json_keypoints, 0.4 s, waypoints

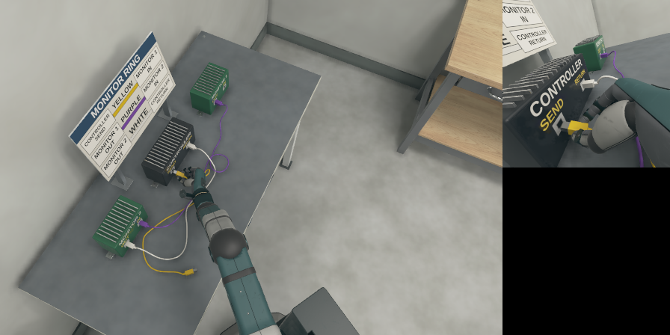R -80 -756 40, 40 -75 -52, -88 -48 1, 2, tips 15 35 124, 16 59 125, 7 45 63. Base. Camera 136 -66 1454, -28 -36 -89, -83 56 3
{"arm": {"points": [-128.6, -666.2, 102.8, -70.6, -751.0, 39.7, -90.3, -761.6, 39.9], "thumb": [14.8, 34.6, 124.2], "index": [16.0, 58.9, 125.4], "middle": [6.7, 45.0, 62.6]}, "base": [0.0, 0.0, 0.000]}

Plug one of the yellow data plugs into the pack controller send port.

{"arm": {"points": [-131.1, -665.0, 96.9, -72.4, -752.3, 38.3, -90.8, -761.4, 37.0], "thumb": [17.6, 60.3, 113.3], "index": [20.7, 32.6, 113.2], "middle": [6.7, 45.1, 62.7]}, "base": [-0.1, 0.0, 0.000]}
